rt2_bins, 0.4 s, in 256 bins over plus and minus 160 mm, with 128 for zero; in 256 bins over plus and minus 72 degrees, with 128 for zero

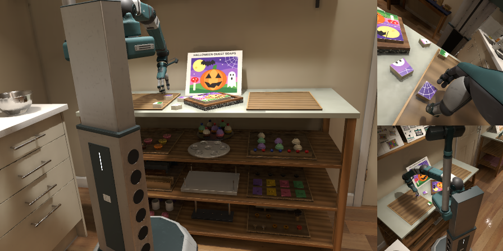R 544 214 69, 14 -11 -98, -96 -24 -11, 54, tips 15 12 125, 21 81 125, 4 82 125. Base. Camera -831 -954 402, 77 56 -31, 57 -82 -6

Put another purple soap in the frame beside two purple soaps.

0 125 114 104 130 128 127 112 128 128 128 128 128 128 128 128 128 128 128 128
